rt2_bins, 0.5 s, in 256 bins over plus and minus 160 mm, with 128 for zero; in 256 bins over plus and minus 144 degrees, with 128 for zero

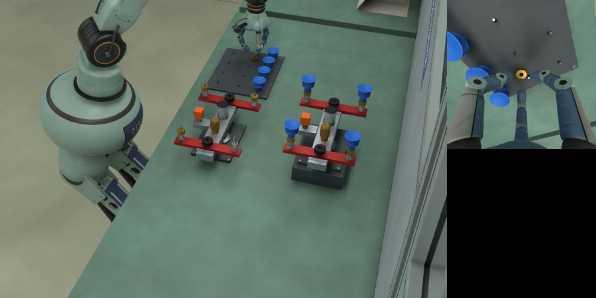R 358 332 54, 0 0 -100, -51 86 0, 36, tips 0 -26 146, 22 13 147, -22 13 147. Base. Camera 808 -1449 1230, -23 71 -66, 96 30 -1

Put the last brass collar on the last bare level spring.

0 128 127 115 128 128 128 191 128 128 128 128 128 128 128 128 128 128 128 128
